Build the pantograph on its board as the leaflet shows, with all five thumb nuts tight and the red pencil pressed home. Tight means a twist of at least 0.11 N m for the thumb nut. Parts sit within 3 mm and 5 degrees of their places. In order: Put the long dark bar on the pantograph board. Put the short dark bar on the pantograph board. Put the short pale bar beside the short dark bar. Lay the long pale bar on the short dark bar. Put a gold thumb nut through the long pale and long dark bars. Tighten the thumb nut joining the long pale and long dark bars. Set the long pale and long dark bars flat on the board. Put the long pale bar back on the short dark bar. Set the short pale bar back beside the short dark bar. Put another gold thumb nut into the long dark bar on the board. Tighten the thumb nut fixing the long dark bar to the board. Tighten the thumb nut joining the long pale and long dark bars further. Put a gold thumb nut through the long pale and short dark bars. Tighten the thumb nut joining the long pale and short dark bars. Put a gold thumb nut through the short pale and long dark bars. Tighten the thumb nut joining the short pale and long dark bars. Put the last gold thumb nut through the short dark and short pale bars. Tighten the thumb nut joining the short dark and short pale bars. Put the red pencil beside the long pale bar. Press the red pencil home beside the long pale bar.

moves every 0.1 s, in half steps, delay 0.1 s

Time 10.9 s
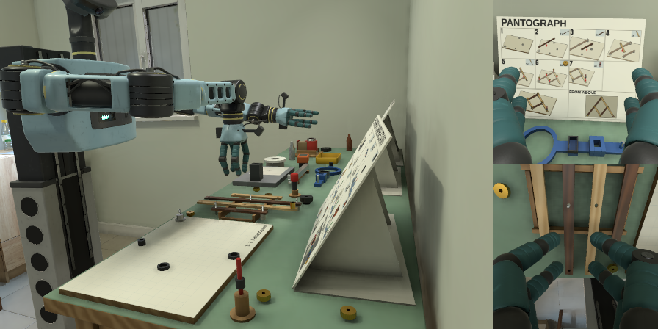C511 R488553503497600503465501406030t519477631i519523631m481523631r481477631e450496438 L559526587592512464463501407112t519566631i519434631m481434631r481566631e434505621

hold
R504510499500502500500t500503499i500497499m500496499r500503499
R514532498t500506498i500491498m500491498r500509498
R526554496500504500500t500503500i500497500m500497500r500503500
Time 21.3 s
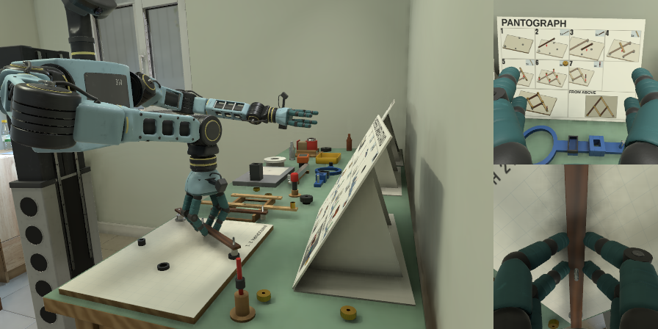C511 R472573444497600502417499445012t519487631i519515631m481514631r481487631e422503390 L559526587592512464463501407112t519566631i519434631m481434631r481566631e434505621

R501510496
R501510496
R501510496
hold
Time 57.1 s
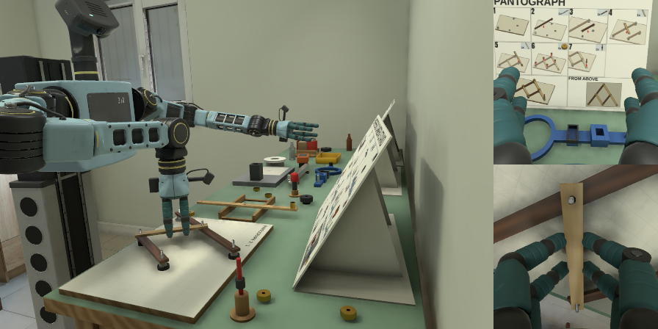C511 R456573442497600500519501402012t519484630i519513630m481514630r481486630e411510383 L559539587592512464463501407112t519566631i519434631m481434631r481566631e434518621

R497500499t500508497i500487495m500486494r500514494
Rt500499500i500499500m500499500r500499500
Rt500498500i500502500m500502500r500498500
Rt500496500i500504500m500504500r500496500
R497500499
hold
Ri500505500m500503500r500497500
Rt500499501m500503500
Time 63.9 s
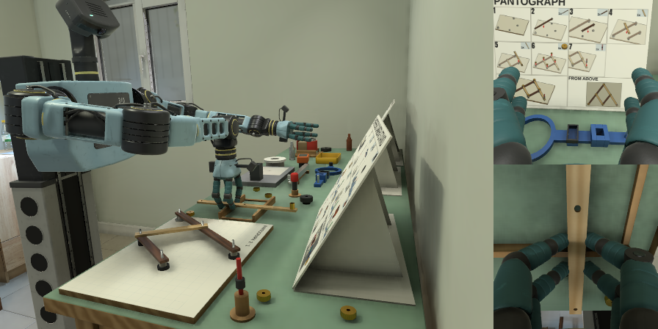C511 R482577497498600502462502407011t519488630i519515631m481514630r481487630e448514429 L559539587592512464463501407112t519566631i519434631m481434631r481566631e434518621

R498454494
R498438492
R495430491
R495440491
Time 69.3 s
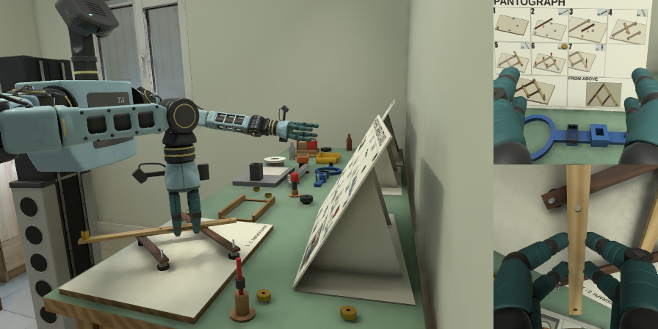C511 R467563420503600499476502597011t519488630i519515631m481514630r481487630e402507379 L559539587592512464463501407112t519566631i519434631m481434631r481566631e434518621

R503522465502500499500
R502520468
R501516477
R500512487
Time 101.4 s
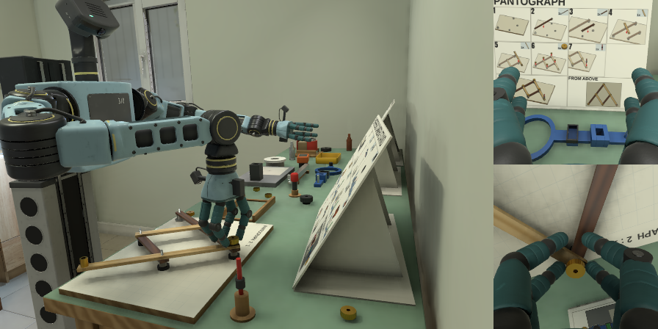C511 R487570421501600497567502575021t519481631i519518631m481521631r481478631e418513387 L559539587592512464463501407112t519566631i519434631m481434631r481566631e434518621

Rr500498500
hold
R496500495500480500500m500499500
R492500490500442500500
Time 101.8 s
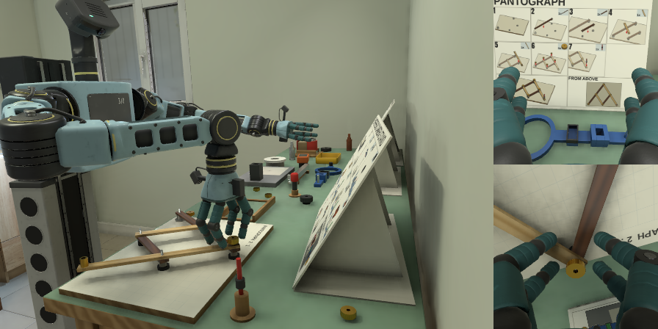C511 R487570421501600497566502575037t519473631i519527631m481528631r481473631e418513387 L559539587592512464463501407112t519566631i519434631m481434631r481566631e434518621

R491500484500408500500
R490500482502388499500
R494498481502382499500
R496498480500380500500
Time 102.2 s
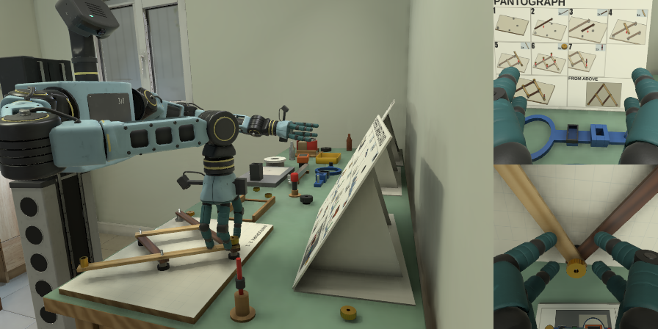C511 R486570419502600498521501598038t519473631i519527631m481527631r481473631e416513386 L559539587592512464463501407112t519566631i519434631m481434631r481566631e434518621

R500498481500380500500
R503500482500380500500
R507500483500380500500e504490501
R510500484499380498500
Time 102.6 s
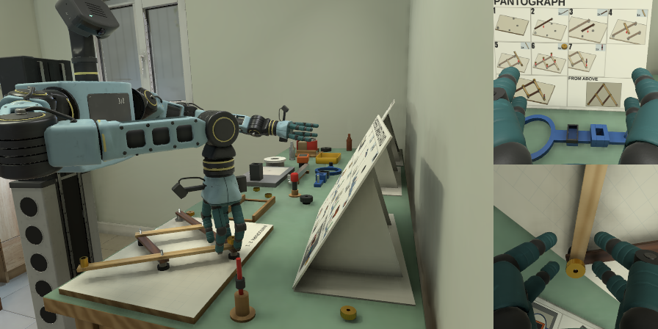C511 R486570417502600500461501592038t519473631i519527631m481527631r481473631e415513385 L559539587592512464463501407112t519566631i519434631m481434631r481566631e434518621

R513498487499380498500
R513498489499380498500
R516498493500380500500
R517498494500380500500
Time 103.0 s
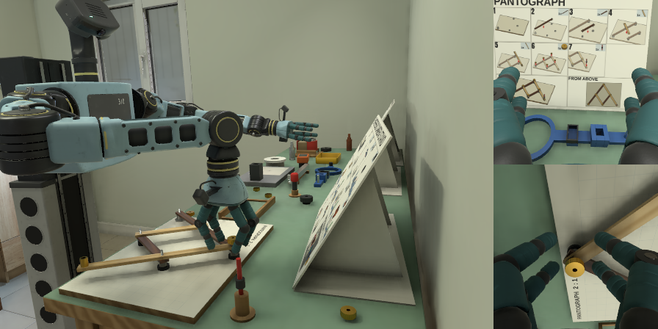C511 R487570415502600502407501537038t519473631i519527631m481527631r481473631e416511386 L559539587592512464463501407112t519566631i519434631m481434631r481566631e434518622

R518498498500380500500
R517500501499380498500
R516500503499380498500
R513498508499380498500
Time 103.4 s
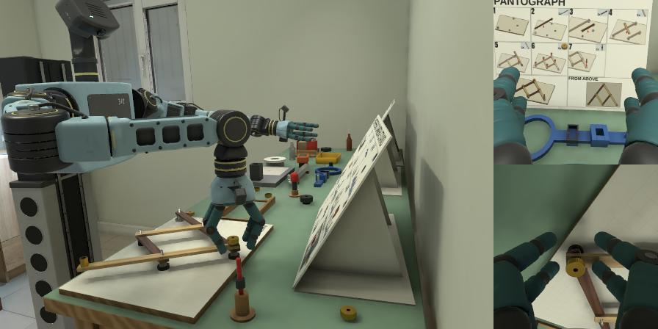C511 R490569414500600503403501477038t519473631i519527631m481527631r481473631e419511387 L559539587592512464463501407112t519566631i519434631m481434631r481566631e434518622

R512498511499380498500
R511498513500380500500
R509500516500380500500e514492510
R506500519500380500500
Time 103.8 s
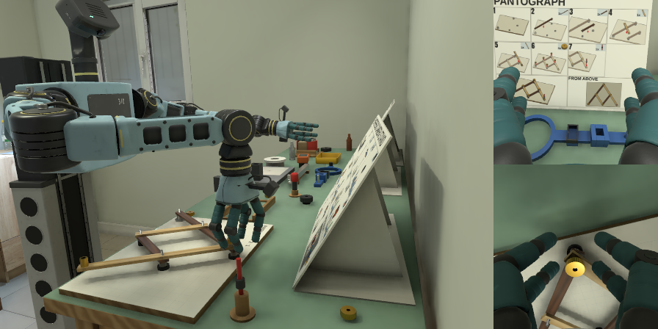C511 R492569415498600502448501415038t519473631i519527631m481527631r481473631e421511389 L559539587592512464463501407112t519566631i519434631m481434631r481566631e434518622

R504498518502380499500
R500500519502380499500
R495500518502380499500
R493500517500380500500
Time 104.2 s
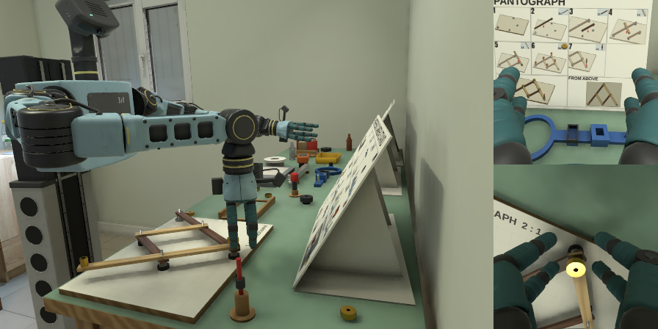C511 R494569418497600501516501401038t519473631i519527631m481527631r481473631e423510390 L559539587592512464463501407112t519566631i519434631m481434631r481566631e434518621

R488500514500380500500
R485498513500380500500
R483500512502380499500
R482500510502380499500
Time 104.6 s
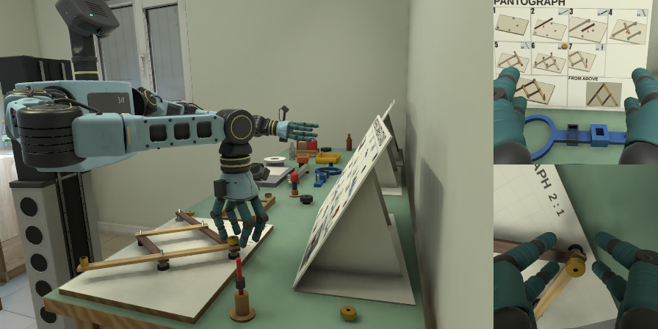C511 R493569420497600499576501435038t519473631i519527631m481527631r481473631e423510390 L559539587592512464463501407112t519566631i519434631m481434631r481566631e434518621

R481500506500380500500
R480500502500380500500
R483500499500402500500
R487500500501438502500
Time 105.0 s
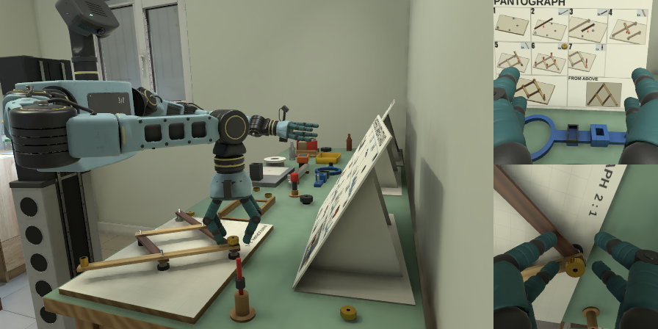C511 R491570422499600497600501499038t519473631i519527631m481527631r481473631e421510389 L559539587592512464463501407112t519566631i519434631m481434631r481566631e434518621

hold
hold
R497500499500500500500
hold
hold
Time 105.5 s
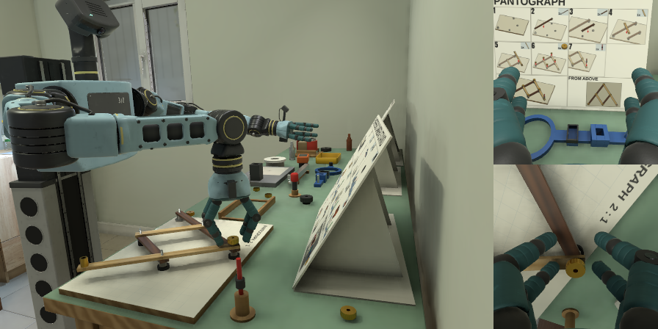C511 R490570422499600497598502518038t519473631i519527631m481527631r481473631e420510388 L559539587592512464463501407112t519566631i519434631m481434631r481566631e434518621

hold
R498498501t500505500i500495500m500496500r500505500
hold
Rt500505500i500495500m500496500
Rt500505500i500495500m500496500r500504500
Rt500505500i500495500m500496500r500504500
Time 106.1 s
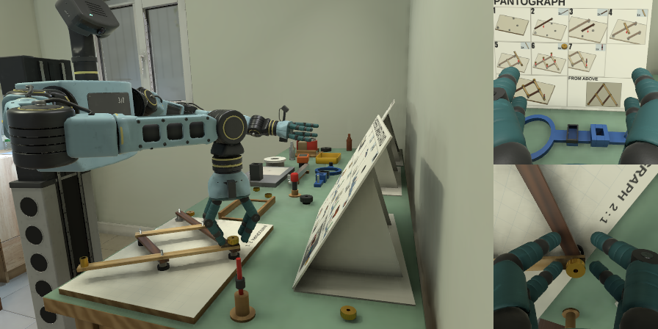C511 R490570422499600497598502517029t519478631i519523631m481523631r481477631e420510388 L559539587592512464463501407112t519566631i519434631m481434631r481566631e434518621

Rt500505500i500495500m500496500r500504500
Rt500505500i500495500m500496500r500504500
Rt500505500i500495500m500496500r500504500
Rt500505500i500495500m500496500r500499500
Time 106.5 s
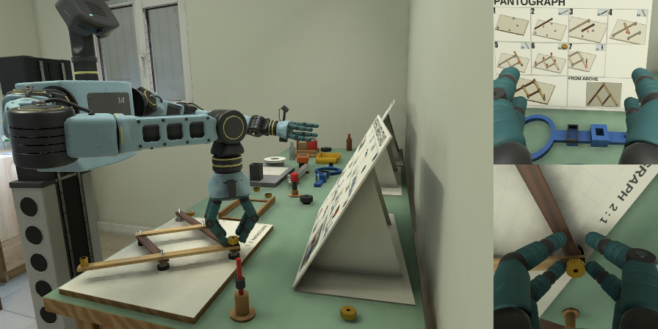C511 R490570422499600497598502517017t519484631i519517631m481519631r481481631e420510388 L559539587592512464463501407112t519566631i519434631m481434631r481566631e434518621

Rt500505500i500495500m500501500r500499500
Rt500505500i500495500
Rt500505500i500495500
Rt500505500i500495500
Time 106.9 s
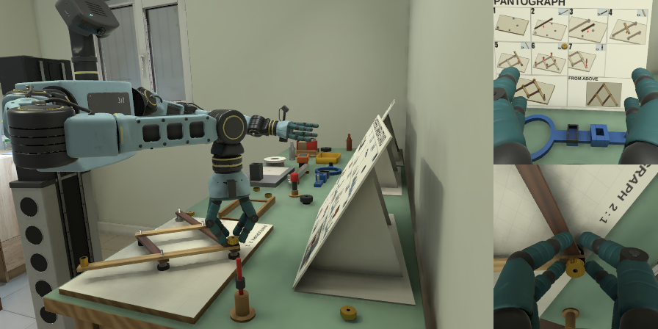C511 R490570422499600497598502517005t519490631i519511631m481519631r481480631e420510388 L559539587592512464463501407112t519566631i519434631m481434631r481566631e434518621

Rt500504500i500495500
Rt500502499i500496498m500496499r500505499
Rt500507496i500488494m500487496r500513496
Rt500502499i500496499m500496500r500502500
Rt500505498i500492497m500493498r500507498
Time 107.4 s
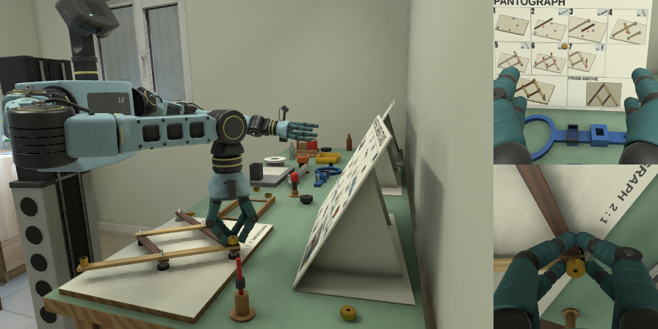C511 R490570422499600497598502517000t519494631i519507631m481518631r481482631e420510388 L559539587592512464463501407112t519566631i519434631m481434631r481566631e434518621

Rt500511495i500483492m500485494r500516494
Rt500516492i500476486m500477489r500524489
hold
Rt500515492
hold
R501498497500514500500
R506498498500540500500
R510498497500562500500
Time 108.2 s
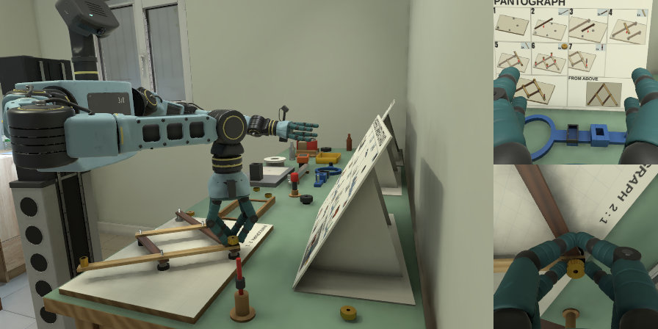C511 R490570422499600497599502516000t519496630i519506631m481516630r481483631e420510388 L559539587592512464463501407112t519566631i519434631m481434631r481566631e434518621

R511498496499576498500
R511498494499580498500e508498506
R509498495499582498500
R508498493500582500500
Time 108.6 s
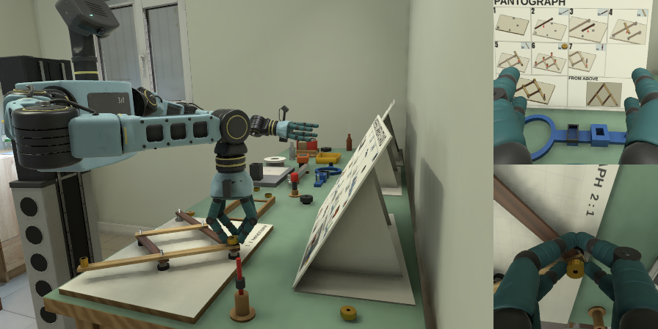C511 R492569422498600498597502477000t519496630i519506631m481516630r481483631e422510389 L559539587592512464463501407112t519566631i519434631m481434631r481566631e434518621

R508500491500582500500
R508500491500580500500
R508498491499580498500
R506498492499580498500
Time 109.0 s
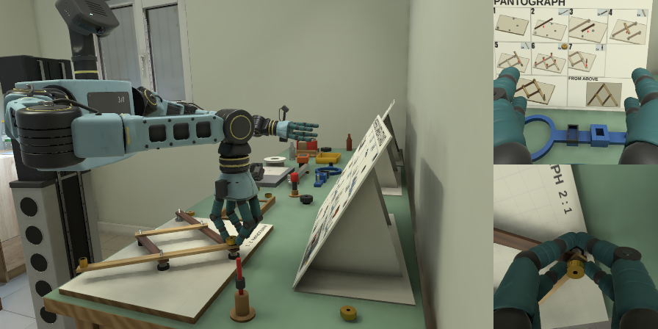C511 R493570420497600499576502435000t519496630i519506631m481516630r481484631e423510390 L559539587592512464463501407112t519566631i519434631m481434631r481566631e434518621

R505498490499580498500
R504498488500580500500
R502498487500580500500
R499498485500582500500e502494499
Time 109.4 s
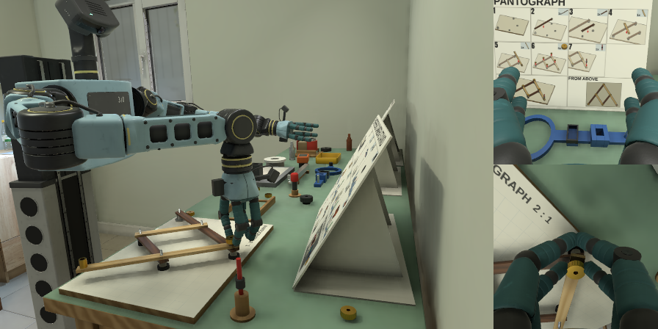C511 R494569419497600500538501408000t519496630i519506631m481516630r481484630e423511390 L559539587592512464463501407112t519566631i519434631m481434631r481566631e434518621

R498500486500582500500
R498500486500582500500
R496498487500580500500
R494498487500580500500
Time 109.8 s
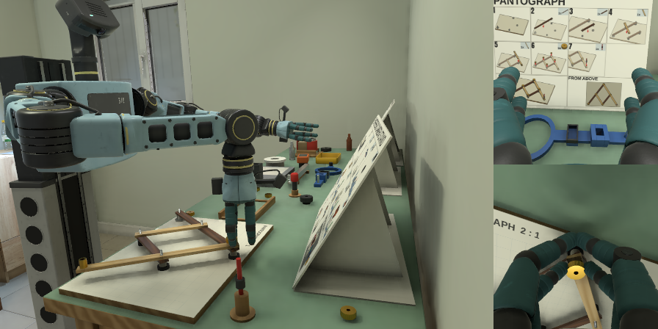C511 R494569417497600502491502400000t519496630i519506631m481516630r481484630e423510390 L559539587592512464463501407112t519566631i519434631m481434631r481566631e434518621

R492498490500580500500
R491500490500580500500
R489500491498582501500
R487498492498582501500
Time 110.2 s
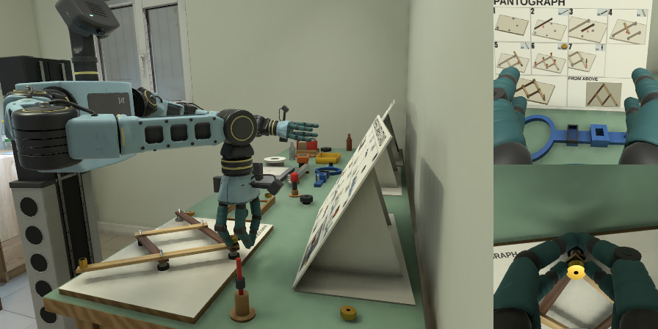C511 R493569415499600503447502415000t519496630i519506631m481516630r481484630e421511389 L559539586592512464463501407112t519566631i519434631m481434631r481566631e434518621

R485498494498582501500
R485498494500580500500
R484498497500580500500
R485498499500580500500
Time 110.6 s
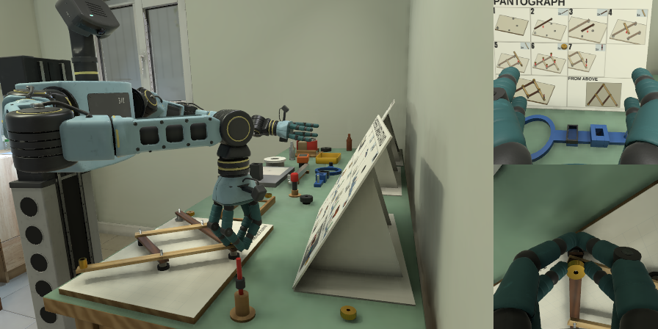C511 R491569414500600503414501449000t519496630i519506631m481516630r481484630e420511388 L559539586592512464463501407112t519566631i519434631m481434631r481566631e434518621

R483498499500580500500
R484498501500580500500
R484498501500580500500
R484498503500580500500
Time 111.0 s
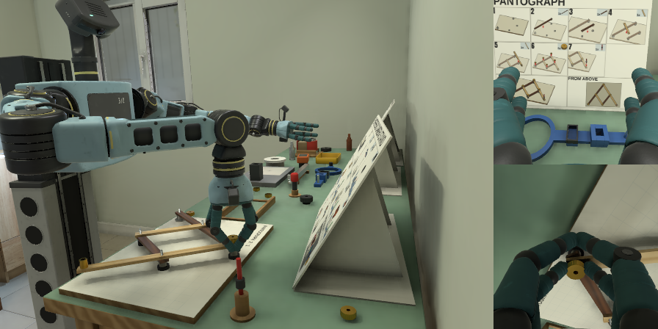C511 R489569414501600502400502494000t519496630i519506631m481516630r481484630e418511387 L559539586592512464463501407112t519566631i519434631m481434631r481566631e434518621

R485500505500580500500
R485500507500580500500
R486500509500582500500e497496497
R486498509500582500500
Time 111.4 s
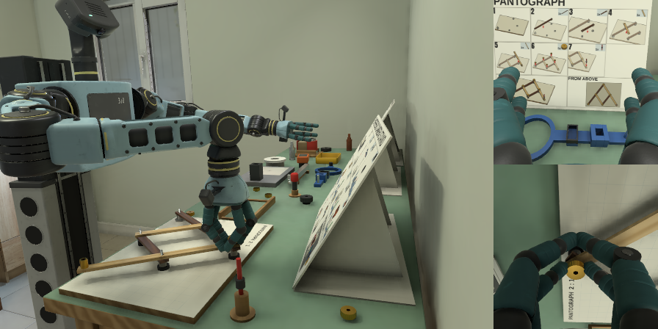C511 R487569414503600501408502540000t519496630i519506631m481516630r481484630e416512386 L559539586592512464463501407112t519566631i519434631m481434631r481566631e434518621

R489498510500582500500
R489498512500580500500
R491500511502580499500
R493500511502580499500
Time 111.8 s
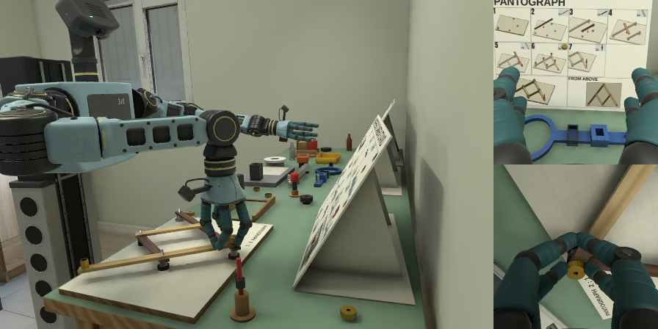C511 R486569416503600500437502578000t519496630i519506631m481516630r481484630e415511385 L559539587592512464463501407112t519566631i519434631m481434631r481566631e434518622

R494500513502580499500
R496500512500582500500
R496500514500582500500
R498500513500582500500
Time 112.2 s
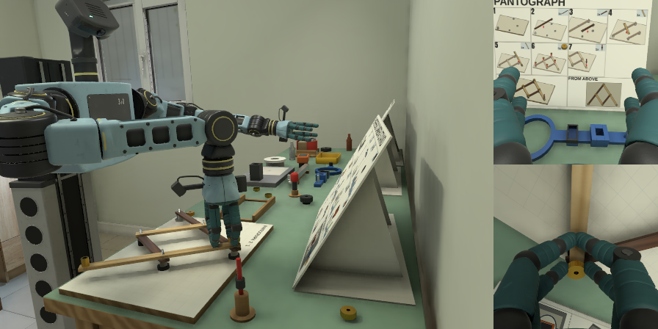C511 R486569418503600499479502598000t519495631i519505631m481516630r481485630e415512385 L559539587592512464463501407112t519566631i519434631m481434631r481566631e434518622

R500500513502580499500
R502500512502580499500r500521490
R504500511502580499500
R505498509500582500500
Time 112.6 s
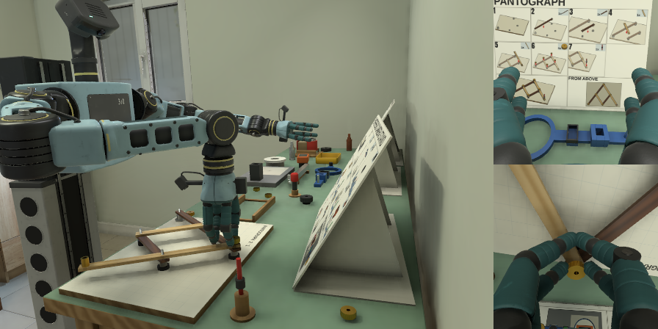C511 R486569420502600498520502598000t519496631i519506631m481516630r481485630e416513386 L559539587592512464463501407112t519566631i519434631m481434631r481566631e434518622

R507498508499582498500
R504498507499568498500
R502498506500542500500
hold
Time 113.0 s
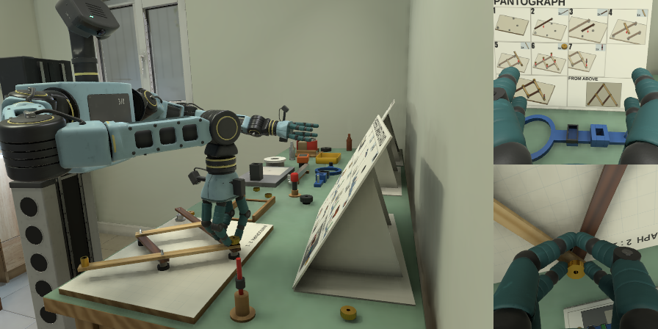C511 R487569421501600497566502575000t519496631i519506631m481516630r481484630e418514387 L559539587592512464463501407112t519566631i519434631m481434631r481566631e434518622

hold
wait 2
Rt500512493i500481488m500481491r500519491
Rt500499498i500496496m500492497r500508497
Rt500484500i500514500m500505500r500495500
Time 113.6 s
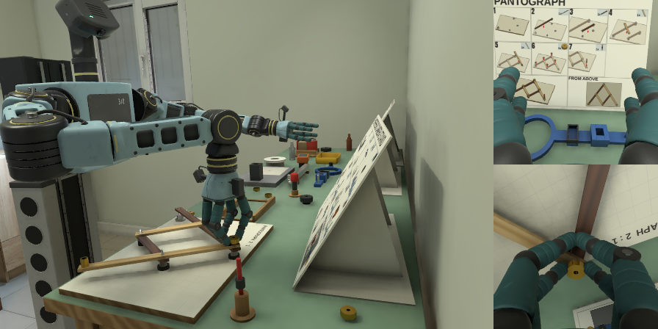C511 R487569422500600497572502570000t519496630i519506631m481516630r481484630e418514387 L559539587592512464463501407112t519566631i519434631m481434631r481566631e434518622

Rt500479501i500520501m500510501r500490501
Rm500510501r500489501
Rr500493501
Rm500503500r500497500
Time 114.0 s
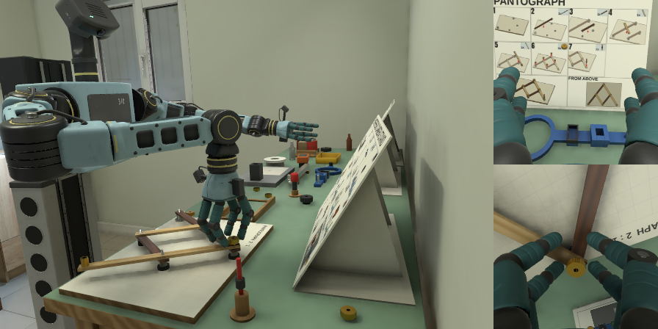C511 R488569421500600497572502570024t519479631i519519631m481522631r481478631e418514387 L559539587592512464463501407112t519566631i519434631m481434631r481566631e434518622

hold
hold
Rm500499500
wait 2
R494500494500462500500e495492497
R490500489502422499500
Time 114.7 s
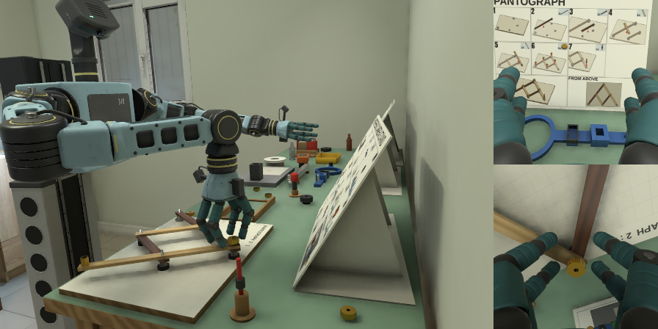C511 R488569421500600497572502570036t519474631i519526631m481526631r481473631e418514387 L559539587592512464463501407112t519566631i519434631m481434631r481566631e434518622

R488500483502390499500
R489500480500380500500
R493500479499378498500
R498498480499378498500
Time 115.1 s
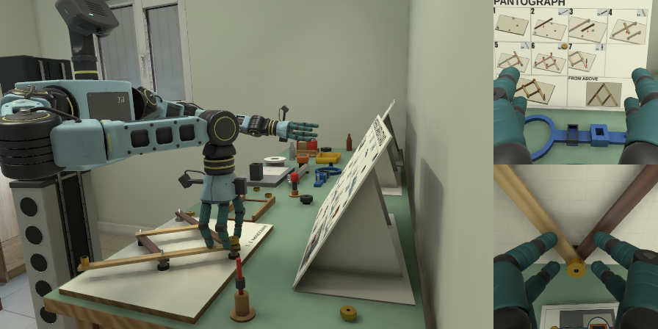C511 R486570420501600498527501596036t519474631i519526631m481526631r481473631e416513386 L559539587592512464463501407112t519566631i519434631m481434631r481566631e434518621

R499498479500378500500
R505498482500378500500
R507498483500378500500
R510498486500378500500
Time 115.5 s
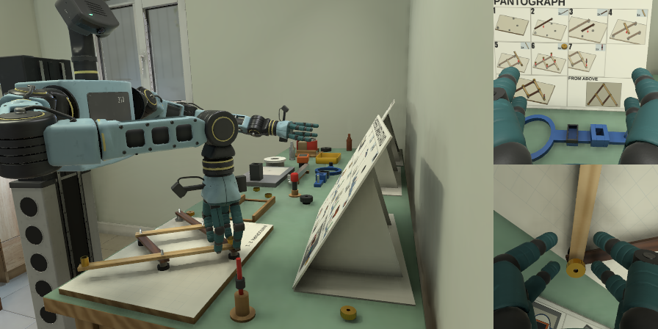C511 R486569417503600500458501591036t519474631i519526631m481526631r481473631e415512385 L559539587592512464463501407112t519566631i519434631m481434631r481566631e434518621

R513498487499380498500
R513498489499380498500
R516498493499378498500e515490506
R517498494500378500500
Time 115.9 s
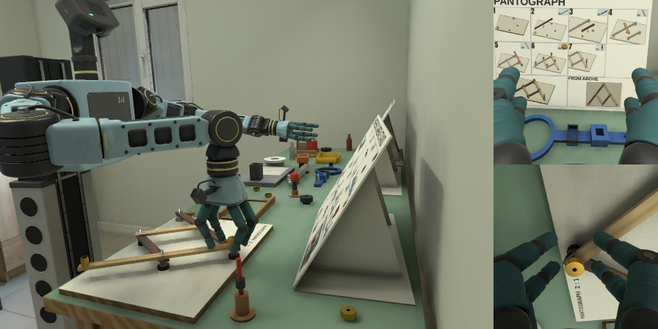C511 R487569415502600502409501541036t519474631i519526631m481526631r481473631e416512386 L559539587592512464463501407112t519566631i519434631m481434631r481566631e434518621

R516498499500378500500
R518498503499378498500
R515498506499378498500
R514498510499378498500
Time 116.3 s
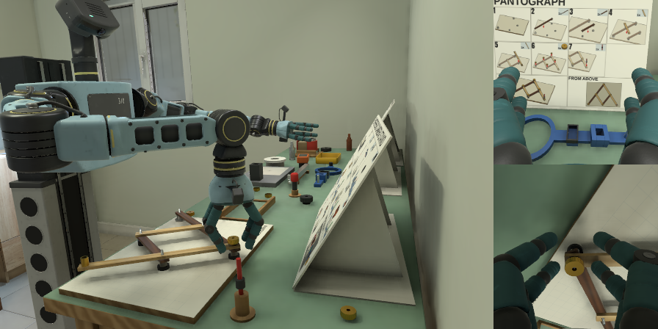C511 R489569414500600503402501480036t519474631i519526631m481526631r481473631e419511387 L559539587592512464463501407112t519566631i519434631m481434631r481566631e434518621

R513498513500380500500
R511500513500380500500
R507500515500378500500
R505500515499378498500
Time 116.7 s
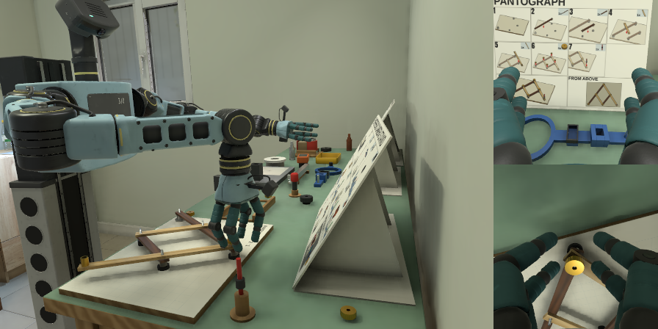C511 R492569415498600502446501416036t519474631i519526631m481526631r481473631e421511389 L559539587592512464463501407112t519566631i519434631m481434631r481566631e434518621

R502500518501378497500
R498500520502378499500
R494500519500378500500
R491500518500378500500
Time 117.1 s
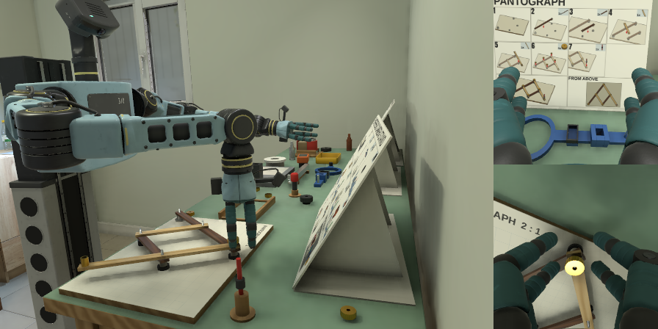C511 R494569417497600501514501401036t519474631i519526631m481526631r481473631e423511390 L559539587592512464463501407112t519566631i519434631m481434631r481566631e434518621

R489500516500380500500e500492500
R486500515500380500500
R483498512500380500500
R480498509500378500500
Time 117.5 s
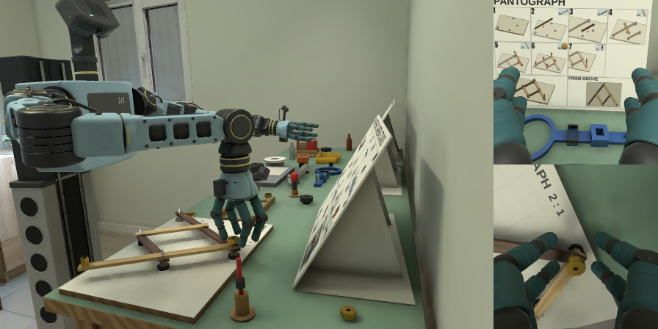C511 R493569420498600499575501434036t519474631i519526631m481526631r481473631e423510390 L559539587592512464463501407112t519566631i519434631m481434631r481566631e434518621

R478498505501378502500
R479498501501384502500
R485498501501418502500
hold
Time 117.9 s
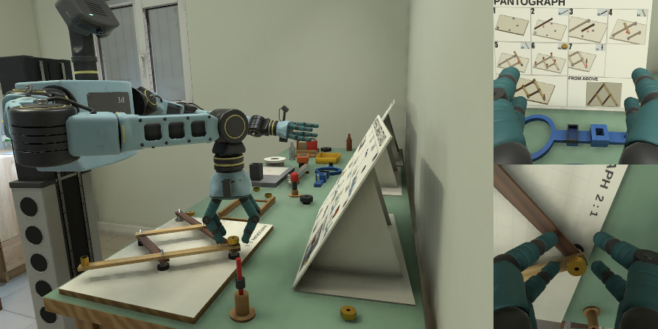C511 R490569422499600497600501499036t519474631i519526631m481526631r481473631e421509389 L559539587592512464463501407112t519566631i519434631m481434631r481566631e434518621

hold
hold
R497500499
hold
hold
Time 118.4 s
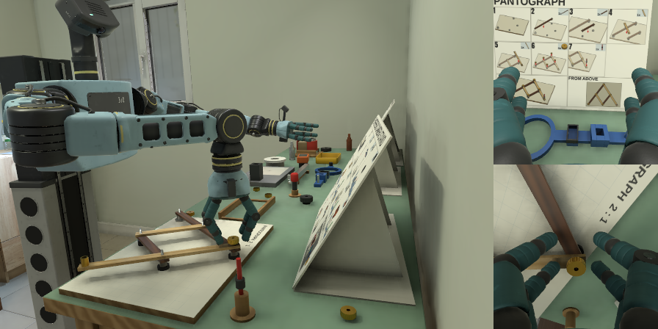C511 R490569422499600497598502518036t519474631i519526631m481526631r481473631e420509388 L559539587592512464463501407112t519566631i519434631m481434631r481566631e434518621

R497502499
R497504499t500505500i500494500m500495500r500505500
hold
Rt500505500i500494500m500495500r500505500
Rt500505500i500494500m500495500r500505500
